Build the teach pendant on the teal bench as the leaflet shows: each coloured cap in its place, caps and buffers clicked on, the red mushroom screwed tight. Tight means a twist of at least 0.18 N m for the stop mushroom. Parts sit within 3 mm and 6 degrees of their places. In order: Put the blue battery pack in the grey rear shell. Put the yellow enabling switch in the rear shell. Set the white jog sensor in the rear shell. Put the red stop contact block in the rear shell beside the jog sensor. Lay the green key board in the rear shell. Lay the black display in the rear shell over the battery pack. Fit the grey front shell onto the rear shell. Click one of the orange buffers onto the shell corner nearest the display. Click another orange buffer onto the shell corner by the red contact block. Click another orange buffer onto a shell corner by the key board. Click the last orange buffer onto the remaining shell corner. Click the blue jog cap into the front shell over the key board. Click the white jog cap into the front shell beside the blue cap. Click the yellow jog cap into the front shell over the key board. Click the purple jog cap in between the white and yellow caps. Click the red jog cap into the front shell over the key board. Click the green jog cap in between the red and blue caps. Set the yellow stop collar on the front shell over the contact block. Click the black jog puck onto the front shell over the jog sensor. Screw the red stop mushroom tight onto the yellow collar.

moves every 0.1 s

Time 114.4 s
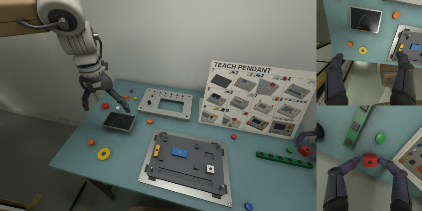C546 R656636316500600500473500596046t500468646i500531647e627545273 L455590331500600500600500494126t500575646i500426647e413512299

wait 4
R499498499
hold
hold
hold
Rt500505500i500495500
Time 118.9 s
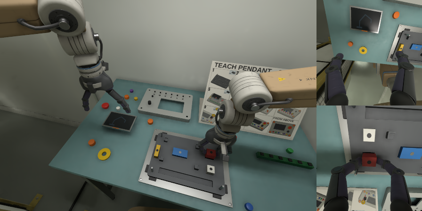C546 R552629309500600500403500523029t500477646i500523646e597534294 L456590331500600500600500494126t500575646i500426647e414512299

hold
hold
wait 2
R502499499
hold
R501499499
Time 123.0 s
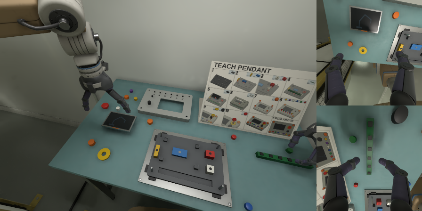C546 R628623307499600500474499403046t500468646i500531647e636531259 L455590331500600500600500494126t500575646i500426647e413512300

R499498499
hold
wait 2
R498498499
R497498499
hold
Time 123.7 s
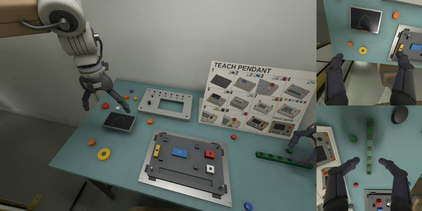C546 R628623307500600500474500403046t500468646i500531647e636531259 L455590331500600500600500494126t500575646i500426647e413512300

hold
hold
R499506499
R498515499501499500500
R498523499e499515505
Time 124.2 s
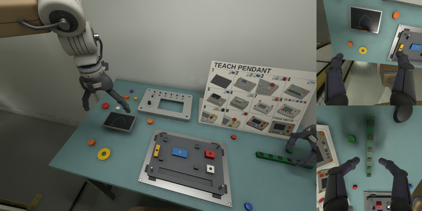C546 R628628307500600500475500403046t500468646i500531647e636532259 L455590331500600500600500494126t500575646i500426647e413512300

R498525499
R498520498500499500500
R498514498
R499507499
hold
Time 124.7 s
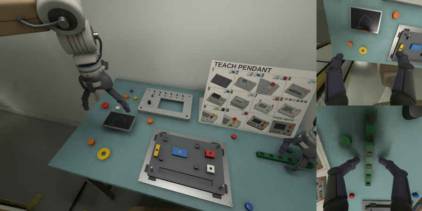C546 R628636307499600500476500403046t500468646i500531647e635537261 L455589331500600500600500494126t500575646i500426647e413512299

R499498499
hold
Rt500505500i500495500
hold
Rt500505500i500495500
Rt500505500i500495500
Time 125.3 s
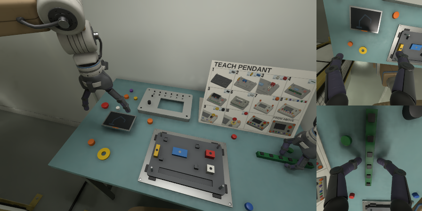C546 R628636307499600500476500403036t500474646i500526647e635537261 L455589331500600500600500494126t500575646i500426647e413512299

Rt500505500i500495500
Rt500505500i500495500
Rt500505500i500495500
Rt500505500i500495500
Rt500505500i500495500
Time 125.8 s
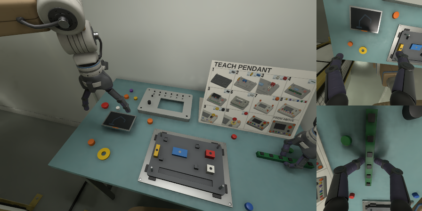C546 R628636307499600500476500403020t500482646i500519647e635537261 L455589331500600500600500494126t500575646i500426647e413512299

Rt500505500i500495500
Rt500505500i500494500
Rt500504499i500493498
Rt500510495i500483492
Rt500517491i500473486
R499497499t500519491i500472486
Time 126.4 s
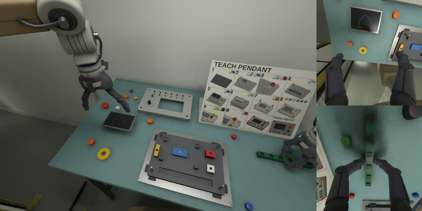C546 R628636307499600500476500403014t500485646i500515646e635537261 L455589331500600500600500494126t500575646i500426647e413512299

R499488499t500520491
R498478499t500519491
R494468498
R489461497
R483460496
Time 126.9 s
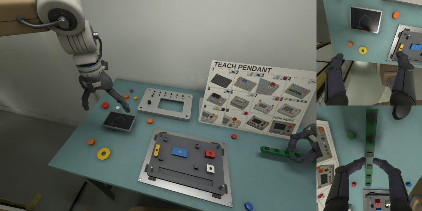C546 R625622307500600501476501403014t500485645i500515646e636533258 L455589331500600500600500494126t500575646i500426647e413512299

R475461495
R465464494e494481506
R458468492e490474510
R452474491e487475514
R449481490499500500500e483478518
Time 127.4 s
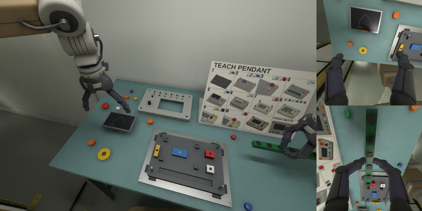C546 R605607303500600501476501403014t500485645i500515646e634523260 L455590331500600500600500494126t500575646i500426647e413512300

R446486490e479479522
R446489490e477482524
R445493490e474486527
R444496490
R444498490
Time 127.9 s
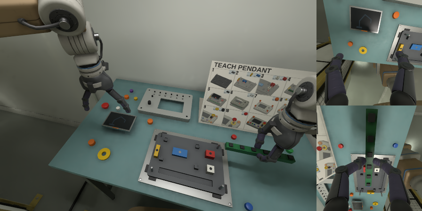C546 R578603299501600501476501403014t500485645i500515646e622514272 L456590331500600500600500494126t500575646i500426647e414512300

R444498490
R446499490
R446499490e456493526
R445499489
R446500490
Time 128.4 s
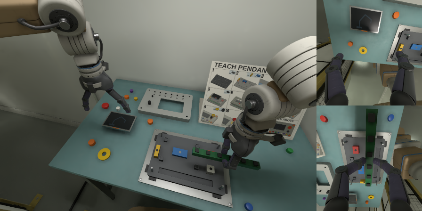C546 R549604294501600500476500403014t500485645i500515646e599510286 L456590331500600500600500494126t500575646i500426647e414512299

R447507490
R451515491
R459524492
R468530493
R479536495
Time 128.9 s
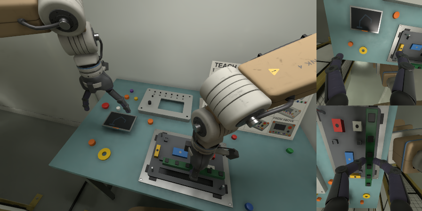C546 R527616290501600500476500403014t500485645i500515646e575517295 L456590331500600500600500494126t500575646i500426647e414512299

R489538497
R495532498
R499522499
R501511499
hold
